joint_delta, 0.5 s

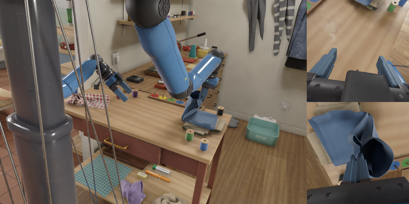R joints 9 32 77 8 -110 -7, 610 -274 957, 0 13 -99, 0 99 13, 4. L joints 0 -9 119 41 -89 -61, 430 68 950, 27 -66 -70, -93 -37 -1, 94. Torso joints 732. Base. Camera -492 -530 1419, 82 40 -42, 46 -88 7

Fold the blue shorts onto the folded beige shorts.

R567513428594531452496 L500500499500501500500 B500500500
